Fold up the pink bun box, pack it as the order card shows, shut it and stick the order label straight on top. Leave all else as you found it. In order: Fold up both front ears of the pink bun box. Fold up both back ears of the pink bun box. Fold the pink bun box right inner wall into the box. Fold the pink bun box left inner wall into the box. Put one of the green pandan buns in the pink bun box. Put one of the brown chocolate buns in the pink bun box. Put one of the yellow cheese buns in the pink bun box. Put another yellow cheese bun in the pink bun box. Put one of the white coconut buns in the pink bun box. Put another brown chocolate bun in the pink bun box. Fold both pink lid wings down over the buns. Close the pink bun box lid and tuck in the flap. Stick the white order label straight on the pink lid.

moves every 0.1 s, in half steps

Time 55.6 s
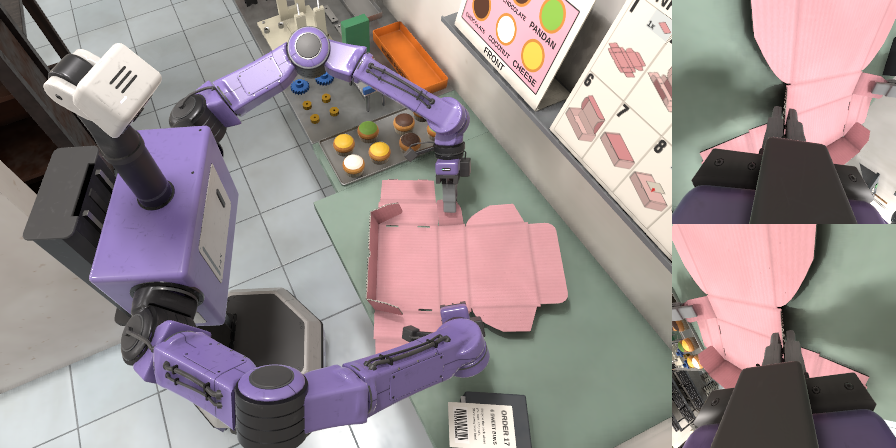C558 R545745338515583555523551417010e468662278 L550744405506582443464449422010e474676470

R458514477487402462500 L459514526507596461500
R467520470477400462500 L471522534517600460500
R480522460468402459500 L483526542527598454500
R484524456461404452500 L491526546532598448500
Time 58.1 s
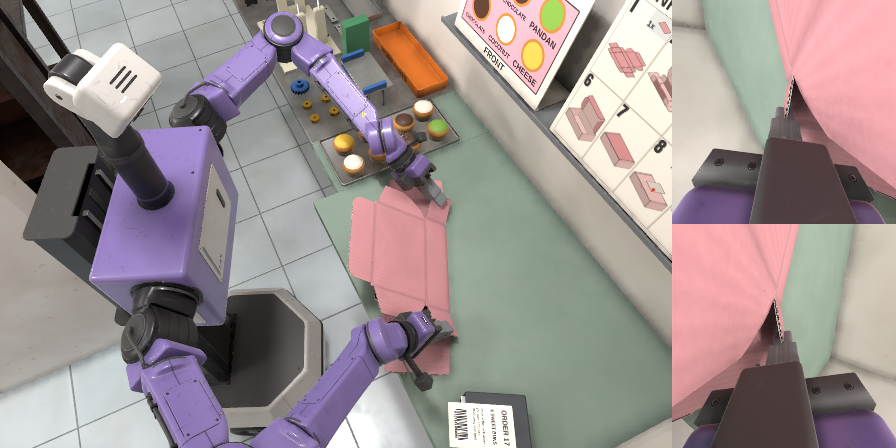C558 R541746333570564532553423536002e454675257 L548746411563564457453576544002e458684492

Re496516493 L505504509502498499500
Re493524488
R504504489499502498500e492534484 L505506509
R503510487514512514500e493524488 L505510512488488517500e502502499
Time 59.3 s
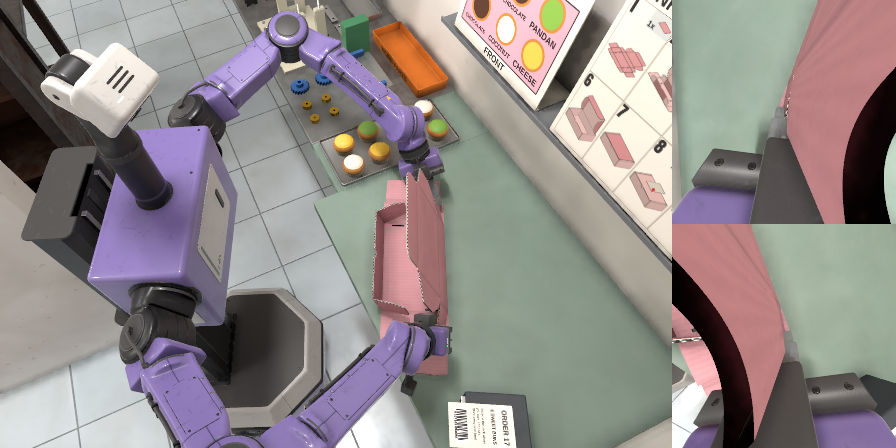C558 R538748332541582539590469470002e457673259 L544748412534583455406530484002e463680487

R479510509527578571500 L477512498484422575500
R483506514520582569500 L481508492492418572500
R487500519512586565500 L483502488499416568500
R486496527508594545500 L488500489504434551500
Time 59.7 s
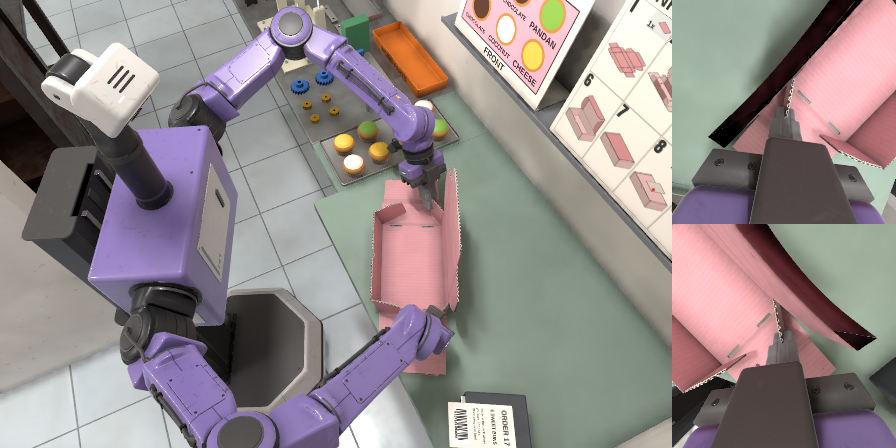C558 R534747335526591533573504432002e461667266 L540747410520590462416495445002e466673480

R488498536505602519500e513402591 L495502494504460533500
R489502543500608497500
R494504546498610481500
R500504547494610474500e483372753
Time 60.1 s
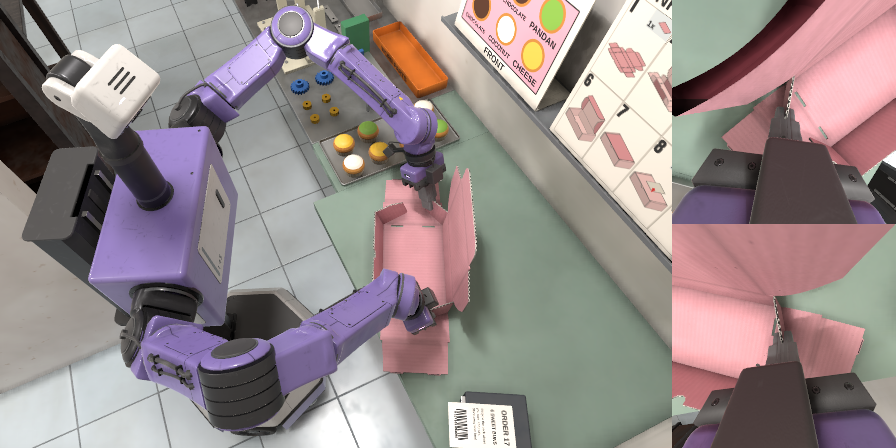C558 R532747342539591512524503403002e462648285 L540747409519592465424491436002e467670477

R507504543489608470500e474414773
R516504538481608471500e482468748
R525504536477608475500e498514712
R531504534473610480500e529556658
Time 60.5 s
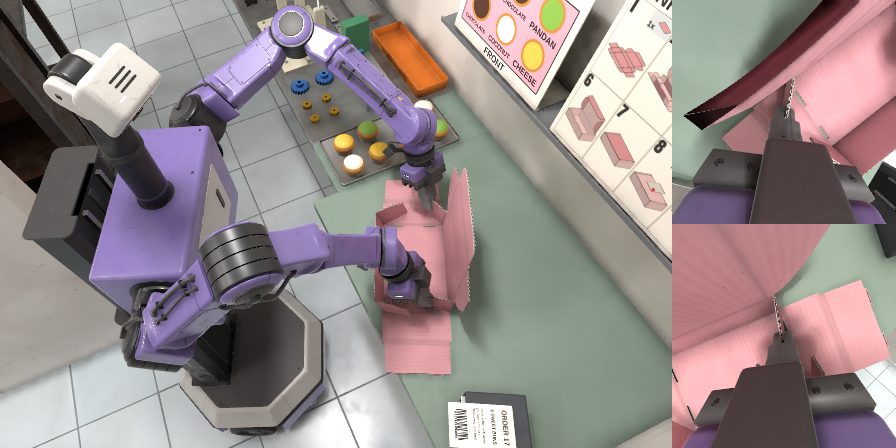C558 R533747349545587479466495406002e461639321 L540747409518592465423491436002e467670477

R531506534470612486500e556592615 L500506503502496512500
R531510531471612493500e576624580
R530512527472610497500e579650567
R522512518477584501500e559630555 L496508495500472503500
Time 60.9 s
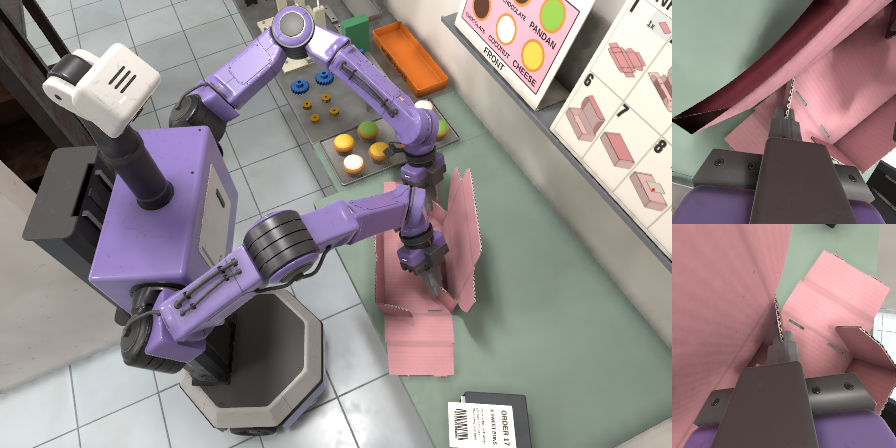C558 R538747354525581447418489443002e471654335 L540747409517592466424490436002e468669476

R511512507484548503500 L489506483499440496500
R495510494494494502500 L484506471500414487500
R482508481501446502500e487442446 L485504463500404484500e486380395
R475506469508410504500e471406405 L491504458501404479500e483374341
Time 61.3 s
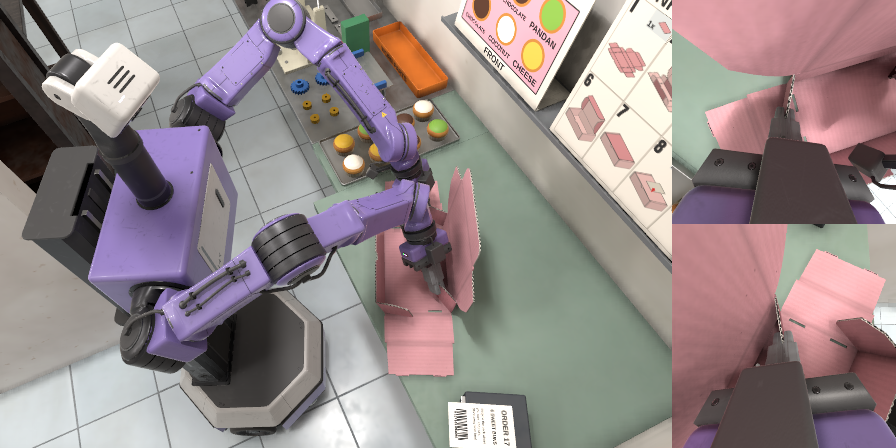C558 R538747354530579447420490441003e473659336 L537747405535591479457496410002e466657468

R470504460512390505500 L498502457505402475500e476384289
R470502457516380507500 L504502461508398472500
R473502458519374508500 L511502463516396469500
R480502457519376508500e468490288 L518502465521398475500e483502291
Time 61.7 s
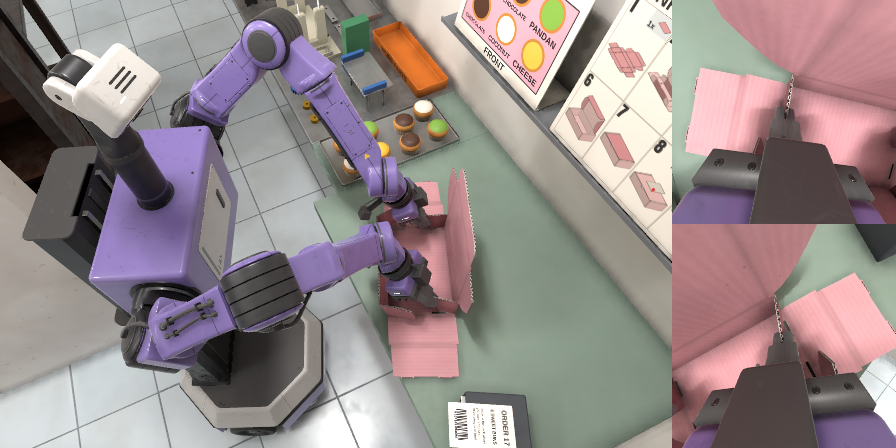C558 R535747347554582482473497404002e467645314 L536747398548588505509501400002e463642437

R486502457518382506500e465524285 L522502467525400480500e512544345
R494500461517392504500e461546304 L519502469527406486500e533570392
R500500466517406504500e464556340 L517504473526418491500e543582420
R507500471518420503500e467568366 L515508477525430495500e546590439
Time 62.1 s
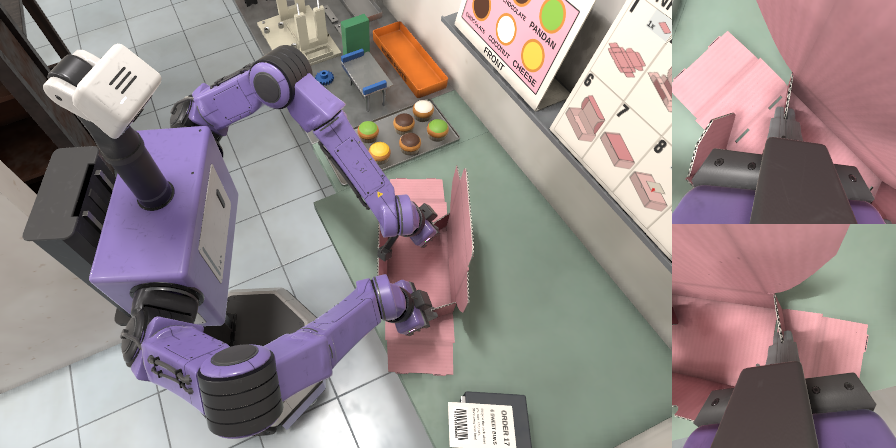C558 R534747340552583520531503405002e462649283 L540746393542583536556507418003e467649419

R511500475518428503500e472592375 L513510481522440498500e539590444
R510500484515454503500e482578409 L505512496515480503500e524548482
R508498494511484507500e493538459 L495508512505532509500e507492543
R504496502506512511500 L484504528494578515500e497454609
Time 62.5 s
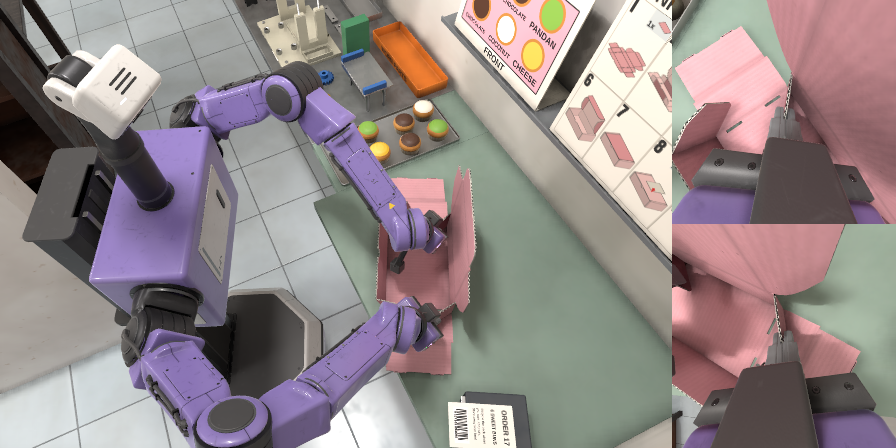C558 R535747338542584534552508415003e459659270 L541746392539582541562510422003e471656418

R500496510503528513500 L479502538487604519500e492452660
R500496513501534514500 L484500544481612521500e493478695
R500496513501536514500 L492500543478614521500e493516715
R501496514500536516500 L499500543474612522500e491562722
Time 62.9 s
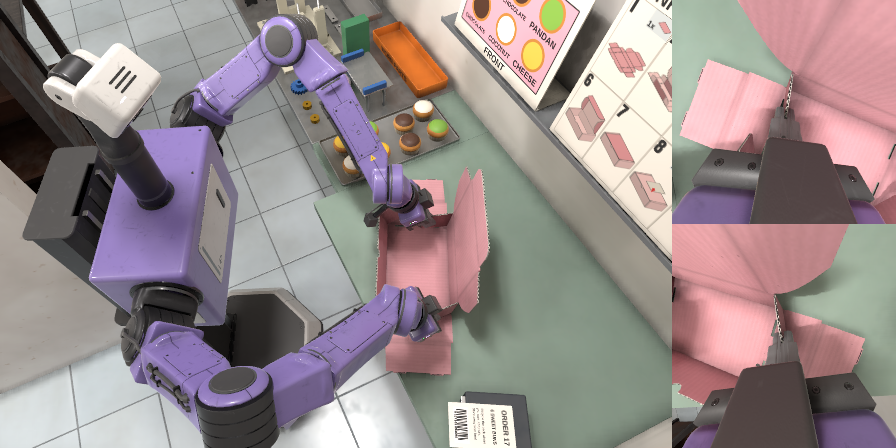C558 R534746340540588524536509407002e461653277 L539745398547588505505503400002e469650445

R501498514499536514533 L504502543469610523533e487602710
R503498513499528511500 L508504535474586519500e488602658
L508504525482552512500
L506498513491524505500
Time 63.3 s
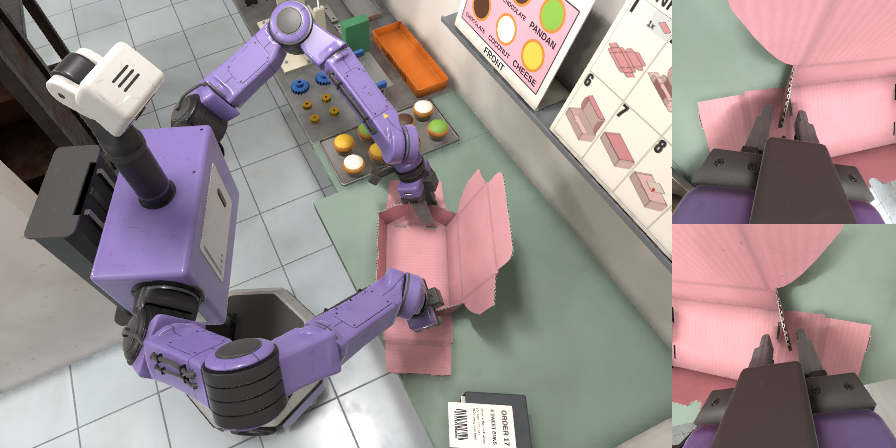C558 R535746342537591517522510403035e462649285 L540746404534591475462489408035e467664473

hold
R492484494 L493482504
R484464490502498499500 L486464511500498500500
R477448485501500502500 L481446521501496504500
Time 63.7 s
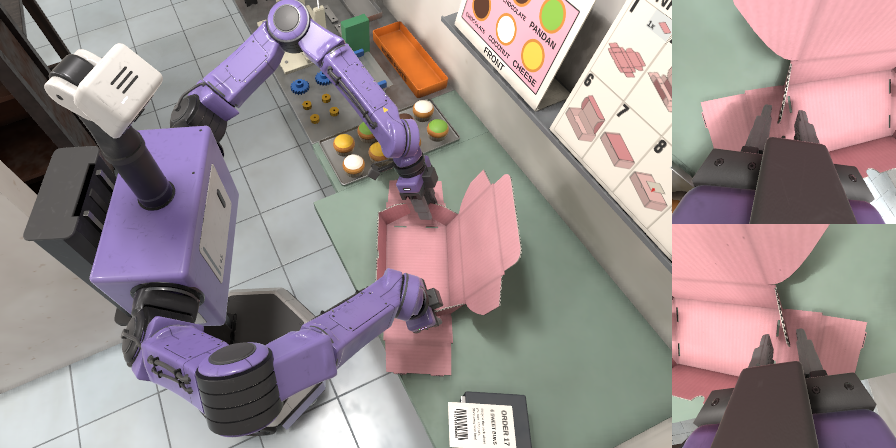C558 R534743341537591518522510403035e461648284 L538743405533591474460488409035e466664475

R471440480501502507500 L475438526504492507500
R466448468500510518500 L473446533505486519500
R464462457497520534511 L473462546510476534511
R464482447497528547500e493508482 L475482557511470545500e500488490
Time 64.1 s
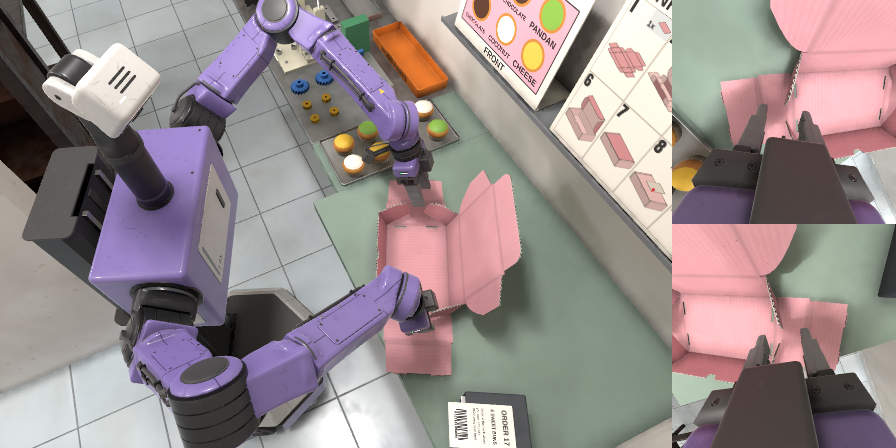C558 R528735335529594516514512402046e455646279 L534734411525594479470487406046e462659477

R467496441496532552514e507514489 L477496566512468552514
R471516436497528549500 L481514568511470548500
R475532432497524541500 L488530570510476541500
R484552430497516531500 L495552569507482528500
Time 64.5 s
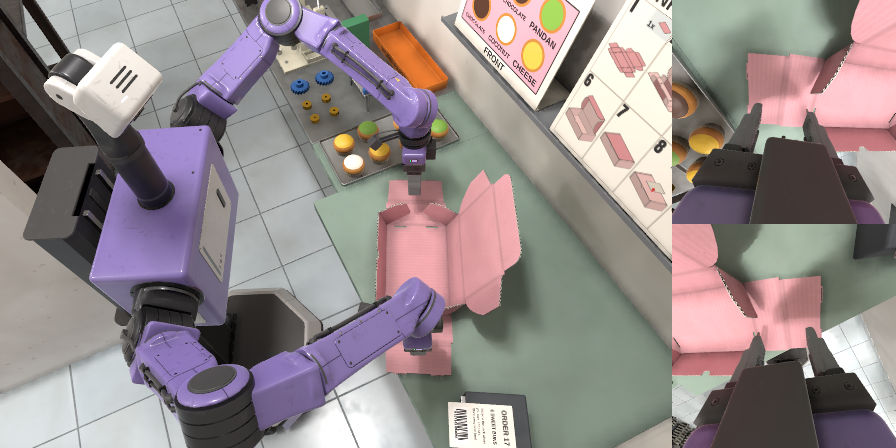C558 R524737325506599512496512401060e456648276 L531737421504599487488487402060e463659475

R492566431 L503566570
R498560444 L505562556502494509500
R499540467500502503500 L504540536
hold
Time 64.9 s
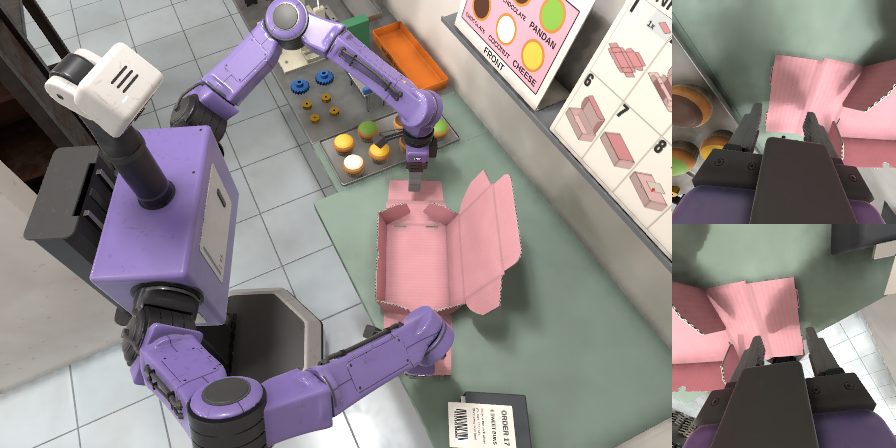C558 R523745317501599511493511401060e458653274 L532745429499599488492488401060e465663477

hold
R499500498
hold
R503504500 L502506499
R506522501498500501500 L505520496502500499500e509512495
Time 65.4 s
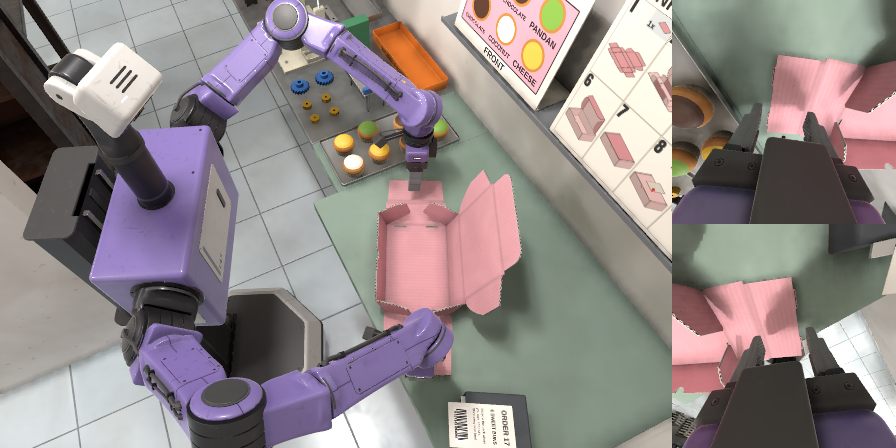C558 R523746317501599511493511401060e458653274 L532746430499599488492488401060e465664477

R510540502497500500500 L506538495e515520493
R513552503 L509552492503500500500e520526489
R514552507497500500500 L510552490503500500500
R510536515 L506536482
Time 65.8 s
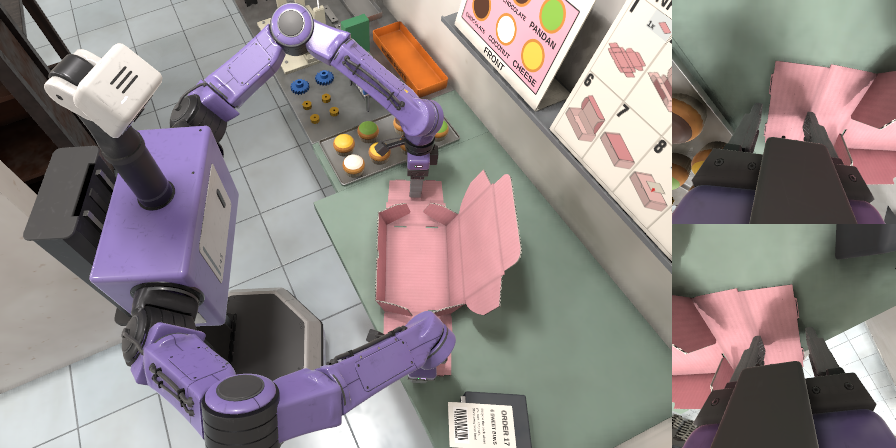C558 R525753317501600510492510401060e462656276 L533752429499599489492489401060e468667475

R507516521 L501516479
R504506520497498500500 L499508480502500499500
R504502517496500501500 L501504486506500501500
R505498512488500502500e509492524 L502498490513500500500
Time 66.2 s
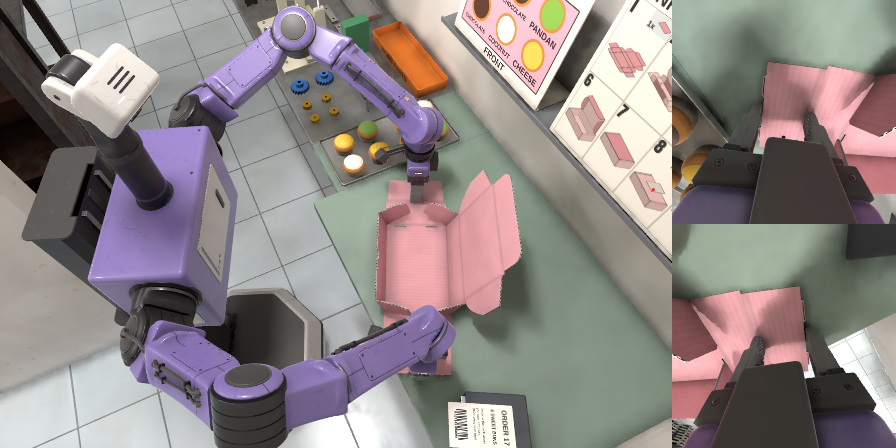C558 R525754320500600507493507400060e464655279 L533753427500600493492493401061e469667472

R504492507480500501500 L502492493520500499500
R502486506470500501500 L501486492529500497500
R499480508463500502500 L498482491536500496500
R499478511460500502500 L498480488540500495500
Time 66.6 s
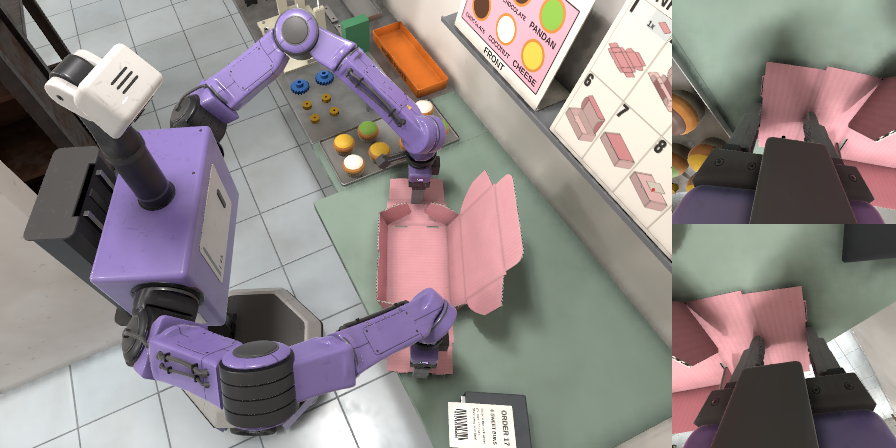C558 R526752320499600492493492401061e466652287 L534752426500600507493507401061e471663465

R500478516460500502500 L499480486542500497500e514472423
R501480517464500501500 L499478483536500496500
R502478519470500501500 L498478478530500499500
R502478522476498502500 L498476478524500498500
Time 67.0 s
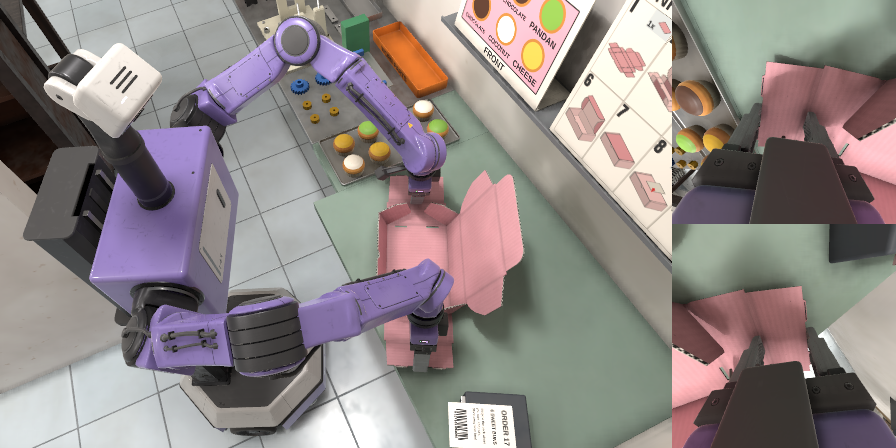C558 R526749321498596471493471405061e469648301 L534749425502596529493529404062e473658454

R503478526483498501500 L497478474519500498500
R502480527487500500500 L497480471514500499500
R502482527492500499500 L497484471
R502488522494500499500 L499490477503502500500
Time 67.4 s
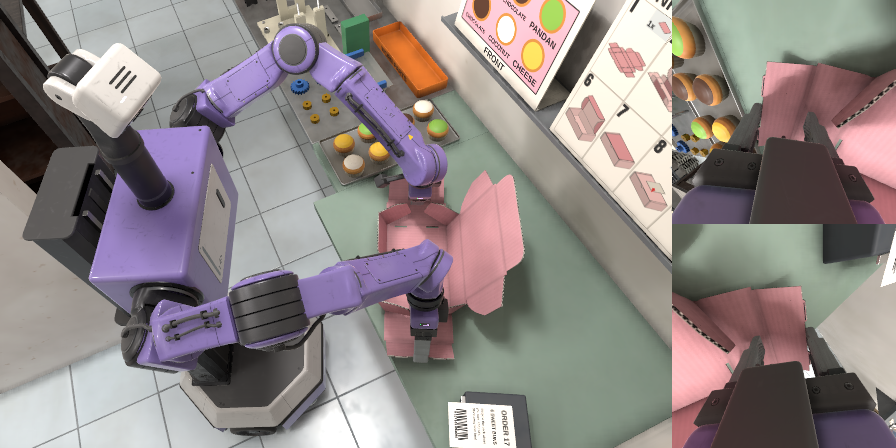C558 R526745324497592461493461408061e469647309 L533745422503592539493539408062e473656446

R502492512504500499500e497498490 L501492489493502501500
R500486490529500497500e482492424 L502484509471502503500
R498478466553500495500 L502472519450510505500
R495470444571500496500 L503454510442532509500e466510629
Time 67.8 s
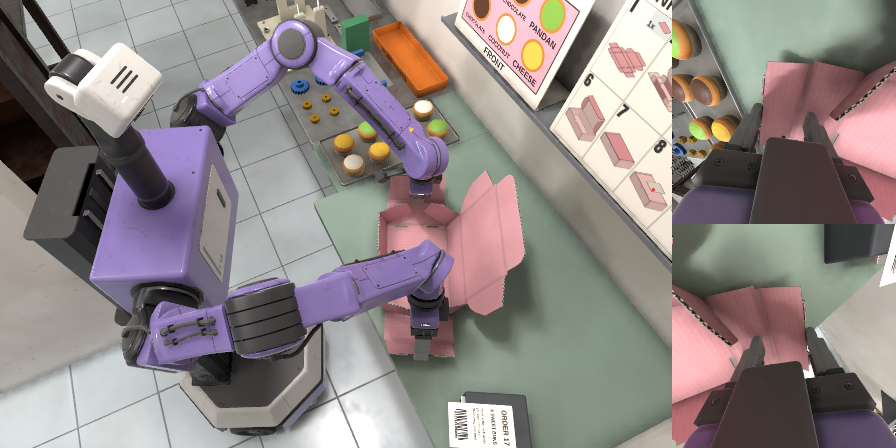C558 R526743324498596471493471405060e467646302 L534743422502596529492529405060e472656452

R492470434579500495479 L498440488446560510500e469518611
R490478428580498494500 L495434460456586510500e483526576
R491494430576498492466 L495438437468602508500e497528541
R494516440567498487500 L494452414477610506500
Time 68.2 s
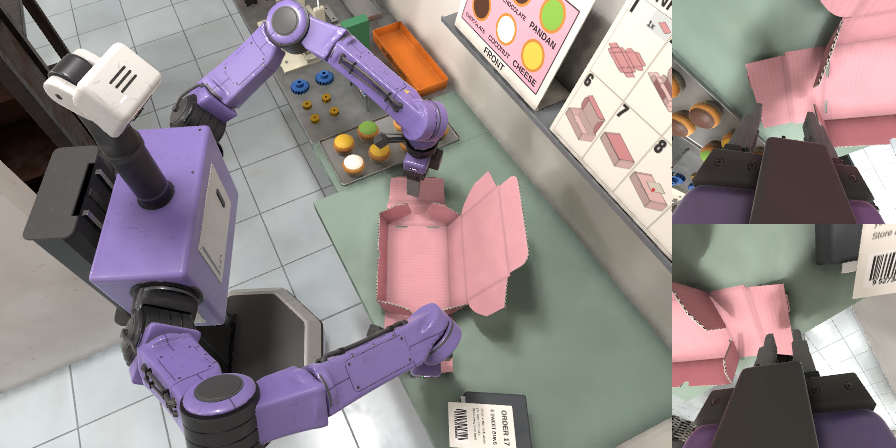C558 R525739313501599513493513401011e455653271 L533733418502600502454503411060e468659467

R496530454554500487489 L492466395484614503505
R496528473534500488500 L490484378490616500500
L490500371495614497506e543532436
R499506496506500498500 L491518375499606496500e542540432
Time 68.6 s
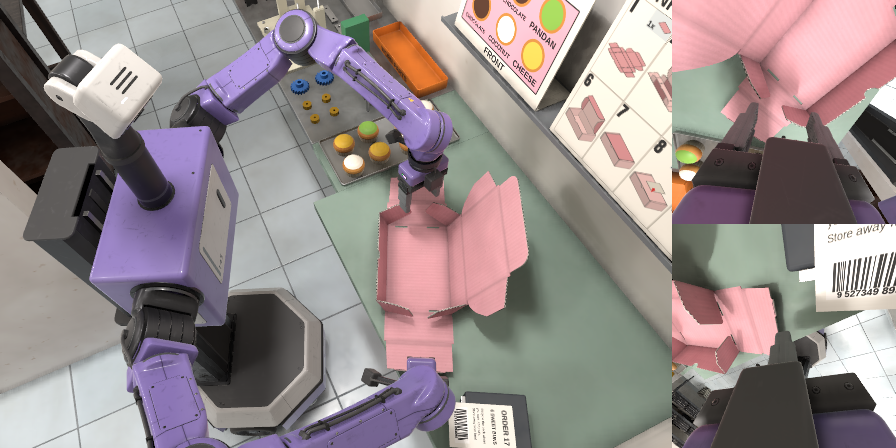C558 R524743307508593536496536407000e447664257 L532729400499600495410497456071e473663461

R500502500 L492540393499592496509
L494564417499576496500
L496574441497558497500
L498558466
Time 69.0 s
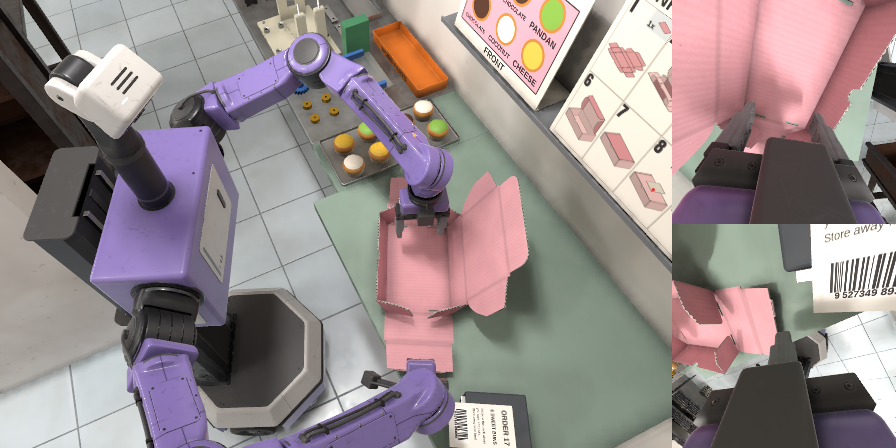C558 R524744307508593537495537407000e447664257 L531737385499600495400499500080e479670452

L497532484499516498500
L499512496
hold
L500502500
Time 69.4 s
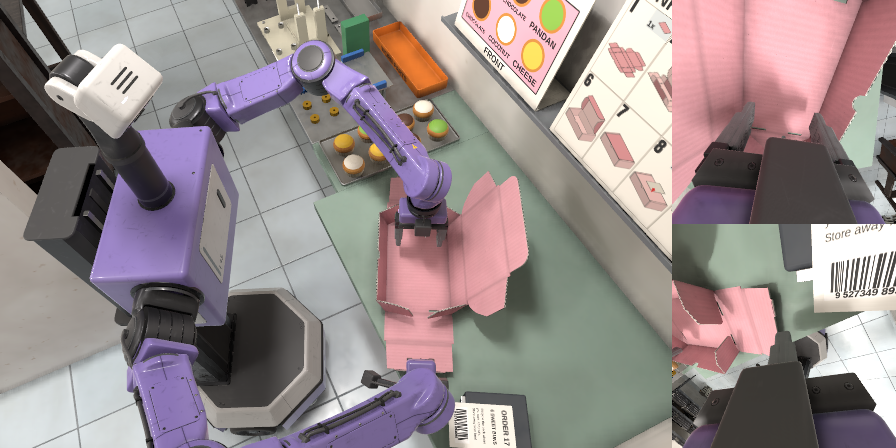C558 R524744307508593537495537407000e447664257 L531741383499600495400499507080e480672451

hold
R498512501502500499500 L502528499
R494530505504500499500 L503564497e510534497
R489546506 L502580496500502500500e512544495
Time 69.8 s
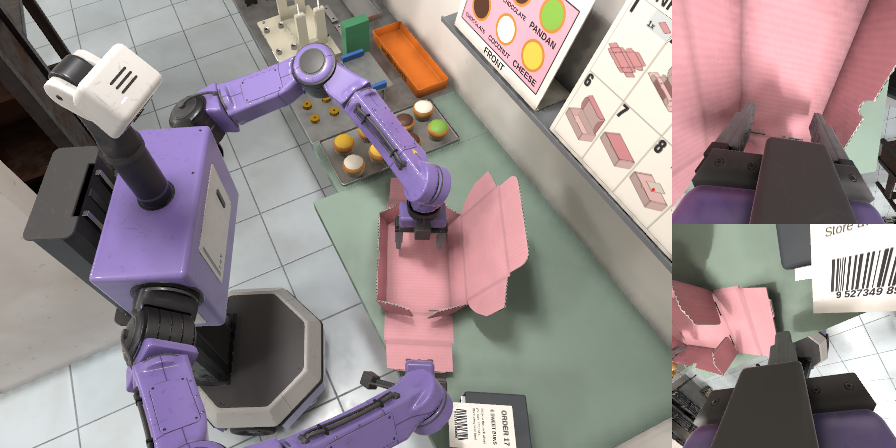C558 R523746308508592538495538408000e447665257 L531747383499600495400499507080e480674450

R491554508506500501500 L502574496
R494542515506500501500 L502548499
R497520531507500499500 L500524500
R500492541509500498500
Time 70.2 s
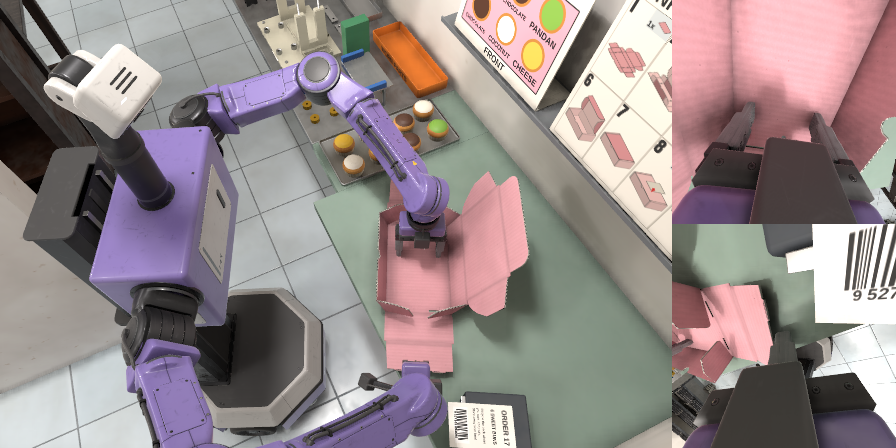C558 R523752311508591541495541409000e449668256 L531753383499600495400500508079e481679450

R503472544510500500500
R504462546512500498500
R504462551513498500500 L499510498
R505472550510498500500
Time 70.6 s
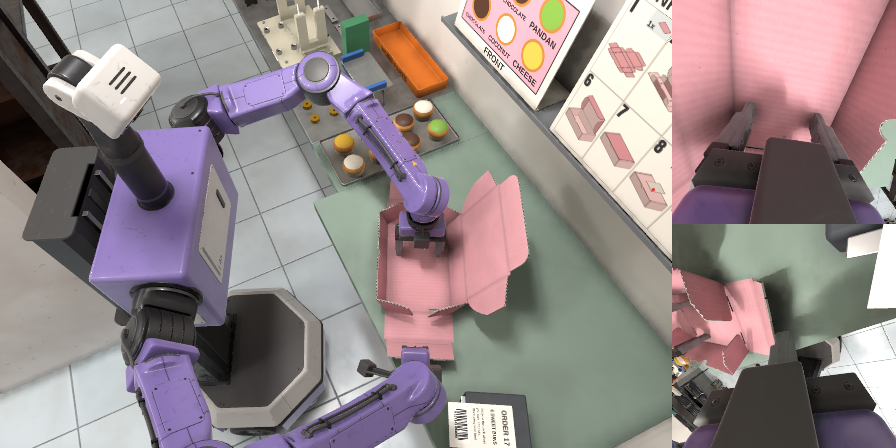C558 R523746317509589546496546411000e449666257 L531753383499600495400500508080e481679449

R506488545e515500509
R505510535
R503528523498500501500
R504526515493500501500
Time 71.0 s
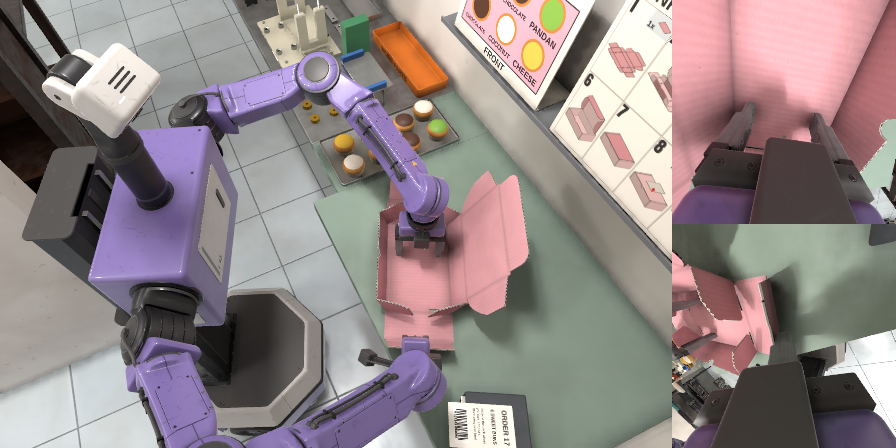C558 R523747322508588547496547412000e452666259 L531753383499600495400500508080e482679449

R509508511487502500500
R513490515483500501500
R516470523481500502500
R522454533483500501500
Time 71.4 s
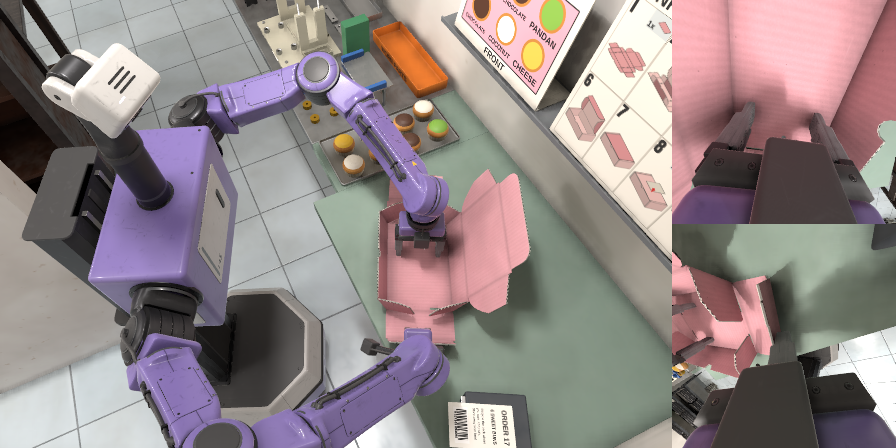C558 R525745324507592539495539408000e454662263 L531753383499600495400500508080e482679449

R524442542486502499500
R526442554490502498500
R528448562
R529458570e528480550
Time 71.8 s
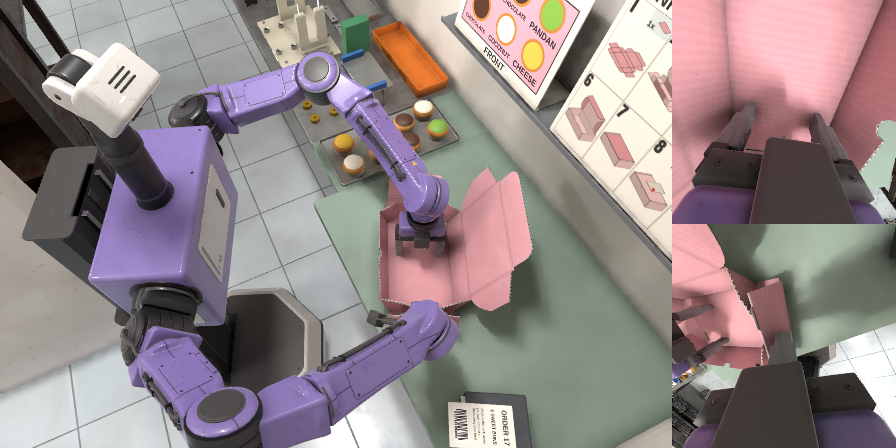C558 R528736332507594533495534406000e458655271 L531753383500600495400500508079e481679449

R527470574e531488550
R526482569e530494545
R524492561500500500514
R518502544500500500512
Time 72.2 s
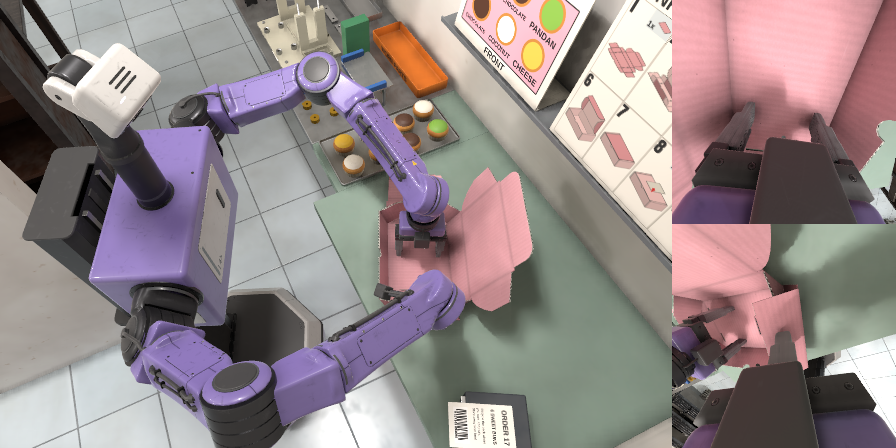C558 R532733342507594533495533406012e462653279 L531753383499600495400500508079e481679449

R513510531500500500535 L499508498
R507512518 L500478503
L499434508498500501506
L502396519e484452521
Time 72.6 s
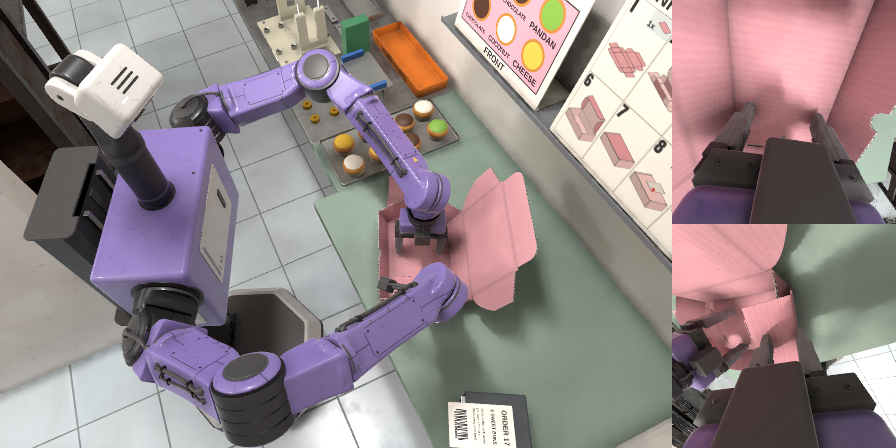C558 R533734345507594533495534406035e464654282 L531749383499600495400499508085e481677450

L501380530500500500509e479448528
L504396549
L506424567500500500504
L513452588
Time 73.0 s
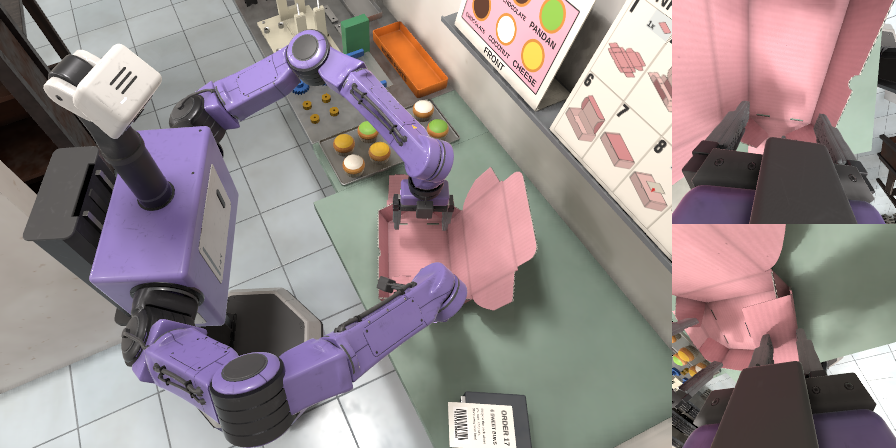C558 R533734345507594533495534406035e464654282 L532733391500600494400500508094e478670455

L514476602
L512490586e480504555
L507496556
hold
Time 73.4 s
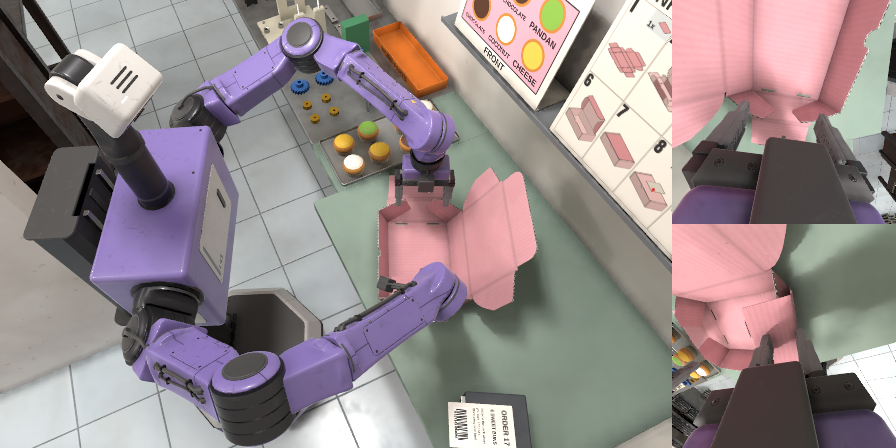C558 R533734345507594533495534406035e464654282 L534731404499600494400500508094e474669464

hold
hold
hold
hold
Re504516486
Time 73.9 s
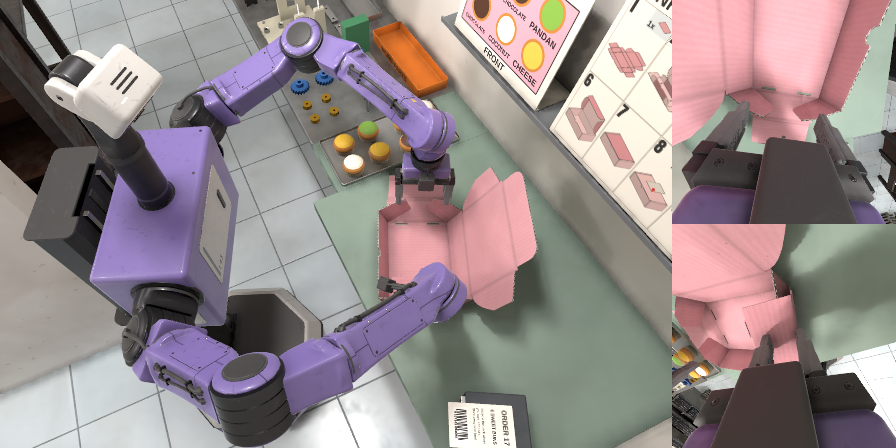C558 R533734345507594533495534406035e464654282 L534731404499600494400500508094e474669465

Re509538470
Re511558457
Re512568454
Re511574457
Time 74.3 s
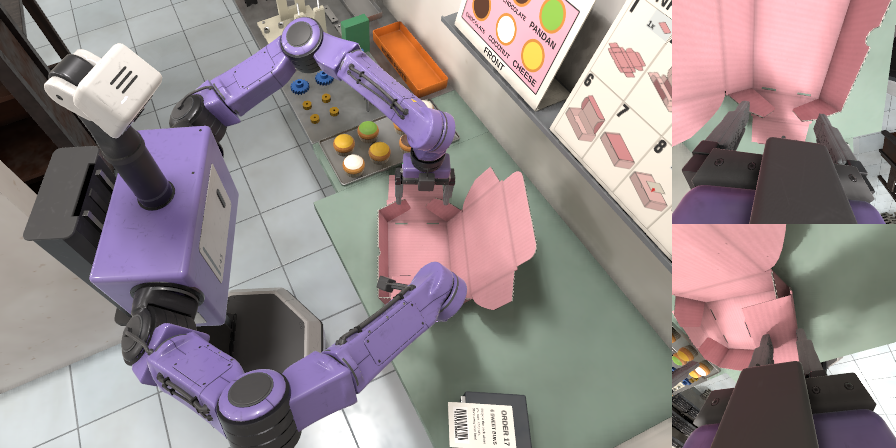C558 R533734345507594533495534406035e466661276 L534731404499600494400500508094e474669465

Re514580463
Re512582467
Re511582473
R502502499e509574480
